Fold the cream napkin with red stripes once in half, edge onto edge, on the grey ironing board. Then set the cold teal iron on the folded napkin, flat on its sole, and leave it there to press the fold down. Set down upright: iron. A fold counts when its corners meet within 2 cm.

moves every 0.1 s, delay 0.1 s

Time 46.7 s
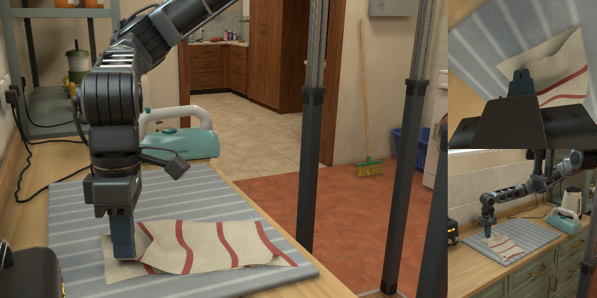C518 R460588386500600500492500600002e452516475

R507502493500490500500
R505501496500494500500
hold
hold
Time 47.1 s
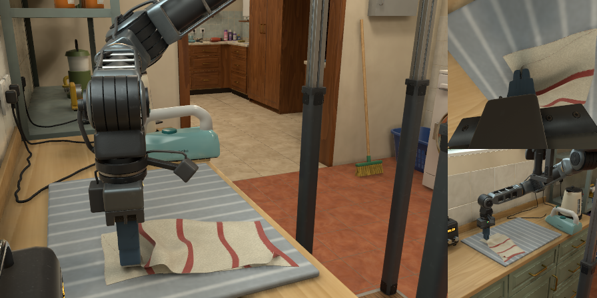C518 R463589383500600500477499597002e451514471

R496500503499500500500
R492502504
R494501504
hold
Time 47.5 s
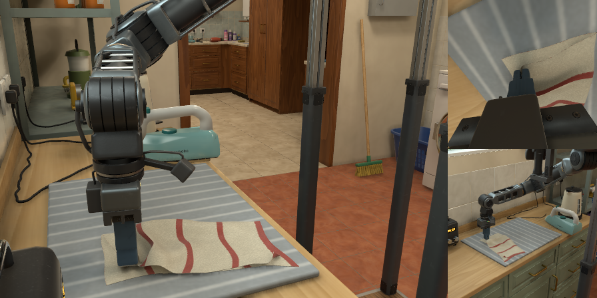C518 R461590384500600500477500597002e451514473

R501498500
hold
R501498500500500500538
hold
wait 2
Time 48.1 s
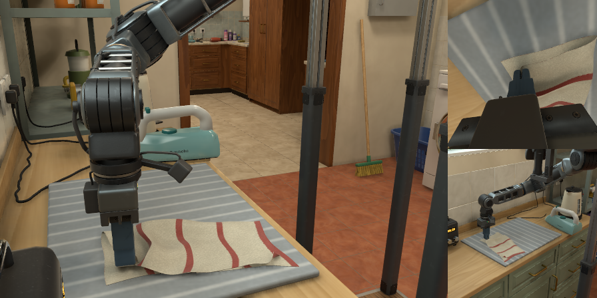C518 R460590384500600500477500597002e451514473

hold
hold
R500499501
hold
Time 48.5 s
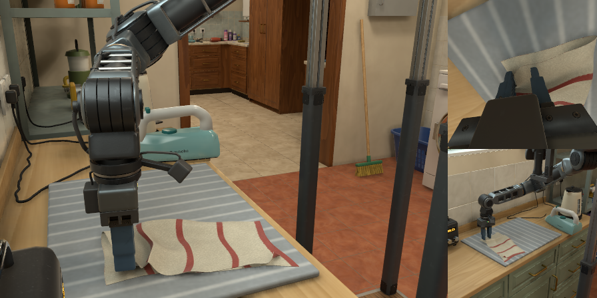C518 R460590384500600500477500597034e451514473

hold
hold
R501497500
R501491500
R501484501
